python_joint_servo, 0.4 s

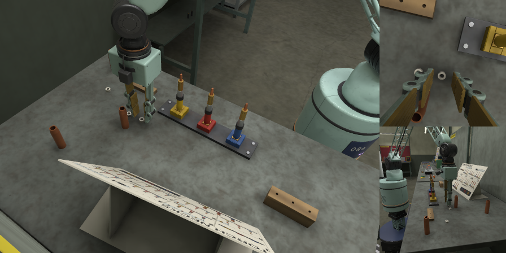R joints 97 42 99 0 40 123, -73 -793 45, 0 0 -100, 65 76 0, 41. Torso joints 50. Base. Camera 545 -819 699, -62 20 -76, 23 97 6
arm.servo_j([1.701, 0.724, 1.721, 0.005, 0.699, 2.147])
arm.gripper.move(0.041)
torso.move(0.050)
base.move(0.000, 0.000, 0.000)

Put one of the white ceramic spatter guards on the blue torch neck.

arm.servo_j([1.702, 0.743, 1.728, 0.005, 0.671, 2.145])
arm.gripper.move(0.001)
